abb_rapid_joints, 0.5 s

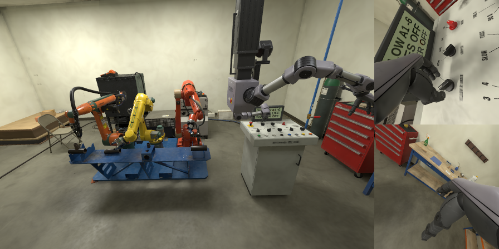R joints -28 138 82 -33 32 170, 593 -425 1381, 0 0 -100, 100 0 0, 96, tips 15 -12 123, 26 105 124, 5 106 125, -16 106 122, -40 102 103. L joints 2 15 100 -16 -85 36, 434 442 982, -21 14 -97, -76 -64 7, 40, tips 15 -19 124, 23 -74 126, 5 -74 125, -11 -40 66, -27 -38 60. Torso joints 624. Base. Camera -402 -1341 1744, -5 92 -40, 100 3 -5
T_ROB_R: MoveAbsJ [-27.7,138.4,81.7,-32.5,31.9,169.6], vmax, fine, tool0;
T_ROB_R: g_MoveTo 96.0;
T_ROB_R: Set_thumb [15.0,-12.0,123.1];
T_ROB_R: Set_index [25.9,105.4,124.4];
T_ROB_R: Set_middle [5.0,106.3,125.3];
T_ROB_R: Set_ring [-16.1,106.2,121.7];
T_ROB_R: Set_little [-39.7,102.0,103.2];
T_ROB_L: MoveAbsJ [2.0,14.9,100.3,-15.8,-84.7,35.9], vmax, fine, tool0;
T_ROB_L: g_MoveTo 39.8;
T_ROB_L: Set_thumb [14.9,-19.4,124.2];
T_ROB_L: Set_index [22.9,-74.2,125.7];
T_ROB_L: Set_middle [5.0,-74.1,125.2];
T_ROB_L: Set_ring [-11.3,-40.3,66.3];
T_ROB_L: Set_little [-27.0,-37.5,60.0];
Set_torso [624.3];
Set_base [0.0,0.0,0.0];

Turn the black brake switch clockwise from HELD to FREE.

T_ROB_L: MoveAbsJ [1.6,14.2,96.7,-16.7,-80.8,37.0], vmax, fine, tool0;
T_ROB_L: g_MoveTo 31.4;
T_ROB_L: Set_thumb [15.1,-24.2,124.1];
T_ROB_L: Set_index [22.6,-68.6,125.5];
T_ROB_L: Set_middle [5.0,-69.9,125.0];
T_ROB_L: Set_ring [-11.3,-39.3,66.3];
T_ROB_L: Set_little [-27.1,-36.8,59.5];
